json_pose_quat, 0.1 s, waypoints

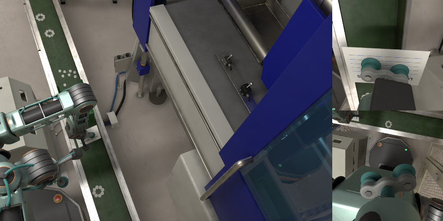R 278 -34 786, 10 14 -99, 42 -90 -8, 40. L 426 335 146, 31 14 -94, 93 -23 28, 0. Camera 355 -349 1723, 29 38 -88, 91 -39 13
{"right": {"position": [0.278, -0.034, 0.786], "rotation": [0.057, -0.974, -0.211, -0.063], "gripper": 0.040}, "left": {"position": [0.426, 0.335, 0.146], "rotation": [0.044, 0.765, 0.619, 0.170], "gripper": 0.000}}

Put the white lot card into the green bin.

{"left": {"position": [0.423, 0.362, 0.163], "rotation": [0.035, 0.766, 0.622, 0.160]}}
